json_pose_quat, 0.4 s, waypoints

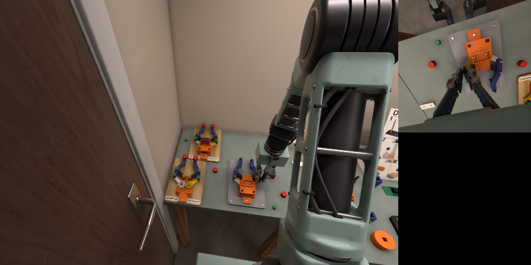R 426 -42 860, 0 0 -100, 0 100 0, 14. Base. Camera -1 146 1537, 68 10 -73, 14 -99 0
{"arm": {"position": [0.426, -0.042, 0.860], "rotation": [0.001, 0.000, -1.000, -0.001], "gripper": 0.014}, "base": [0.000, 0.000, 0.000]}

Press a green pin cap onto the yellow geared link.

{"arm": {"position": [0.426, -0.042, 0.859], "gripper": 0.029}}
